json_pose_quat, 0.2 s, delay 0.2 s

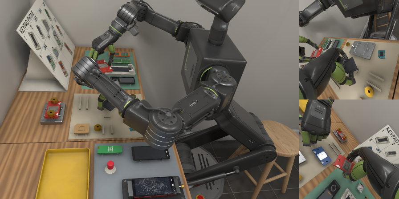R 464 4 121, 1 0 -100, 88 48 1, 41, tips 16 19 125, 24 74 126, 6 75 125, -10 43 56, -22 42 51. L 421 185 53, 0 0 -100, 53 85 0, 28, tips 16 -18 107, 16 -77 108, 7 -45 64, -10 -42 57, -22 -41 52. Camera 374 932 656, -11 -79 -60, -99 4 12
{"right": {"position": [0.464, 0.004, 0.121], "rotation": [0.004, 0.509, 0.861, 0.002], "gripper": 0.041, "thumb": [0.016, 0.019, 0.125], "index": [0.024, 0.074, 0.126], "middle": [0.006, 0.075, 0.125], "ring": [-0.010, 0.043, 0.056], "little": [-0.022, 0.042, 0.051]}, "left": {"position": [0.421, 0.185, 0.053], "rotation": [0.000, 0.278, 0.961, 0.002], "gripper": 0.028, "thumb": [0.016, -0.018, 0.107], "index": [0.016, -0.077, 0.108], "middle": [0.007, -0.045, 0.064], "ring": [-0.010, -0.042, 0.057], "little": [-0.022, -0.041, 0.052]}}

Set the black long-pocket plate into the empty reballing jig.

{"right": {"position": [0.464, 0.004, 0.122], "gripper": 0.026, "thumb": [0.018, 0.041, 0.119], "index": [0.023, 0.063, 0.123], "middle": [0.006, 0.064, 0.122], "ring": [-0.011, 0.042, 0.056]}, "left": {"position": [0.399, 0.178, 0.054], "rotation": [-0.003, 0.391, 0.920, 0.002], "gripper": 0.013, "thumb": [0.016, -0.022, 0.106], "index": [0.017, -0.072, 0.107]}}
